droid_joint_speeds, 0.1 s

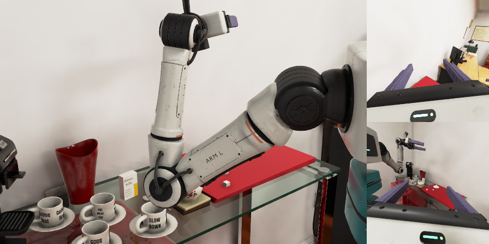R joints 24 24 1 101 -69 89 -52, 440 -104 291, 0 100 -7, 100 0 -5, 128. L joints 8 47 68 139 -96 89 22, 377 421 476, 98 -15 -12, -12 -96 26, 103. Torso joints 355. Camera -731 334 638, 93 13 -34, 13 -99 -2

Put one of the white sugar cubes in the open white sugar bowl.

[0.00, 0.00, 0.00, 0.00, 0.00, 0.00, 0.00, 0.00, -0.34, 0.01, -0.41, 0.33, -0.65, 0.10, 0.51, 0.51, 0.000]
